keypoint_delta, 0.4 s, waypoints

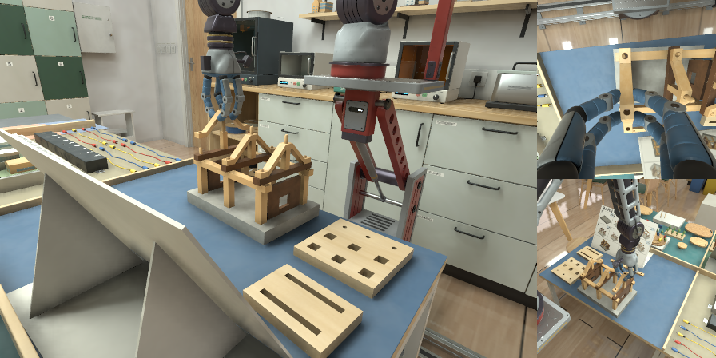R -109 132 779, 1 100 0, 71 -1 -70, 11, tips 18 -13 146, 18 14 146, -18 15 146, -18 -13 146. Base. Camera 356, 1 36 93, 100 -3 0

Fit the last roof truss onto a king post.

R500508500508499491492499507t500525486i500463477m500465479r500536478 B500500500
